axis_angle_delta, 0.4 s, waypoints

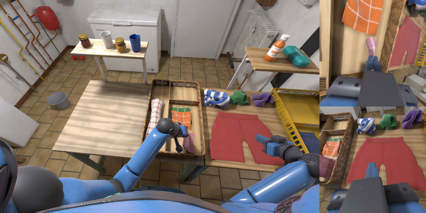R 417 -442 188, 70 16 -69, 22 -98 0, 0. L 436 -96 105, 26 -47 -84, 0 -87 49, 3. Base. Head 6 54. Camera 103 7 818, 58 6 -81, 10 -99 0

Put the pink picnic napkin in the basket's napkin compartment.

right position: 0.0 0.0 0.0; gripper: 0.3
left position: 0.1 1.7 -2.3; rotation: 1.00 0.03 0.00 3.3; gripper: 0.4
base: 0.0 0.0 0.0
